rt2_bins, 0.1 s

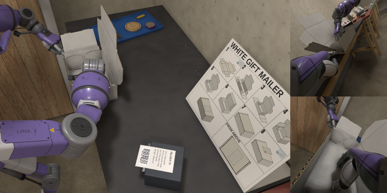R 341 271 837, -7 0 -100, -1 100 0, 52, tips 14 11 124, 21 77 125, 4 77 124, -12 81 122. L 177 523 828, 18 -12 -98, -81 55 -22, 0, tips 27 -84 87, 36 -139 102, 5 -40 64, -10 -38 59. Base. Camera 437 -519 1615, 11 67 -74, 99 -16 0

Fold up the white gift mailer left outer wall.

0 128 128 128 128 128 128 121 128 128 128 128 128 128 128 128 128 128 128 128 114 134 130 130 131 131 255 128 128 128 124 126 126 128 128 128 128 128 128 128 128 128
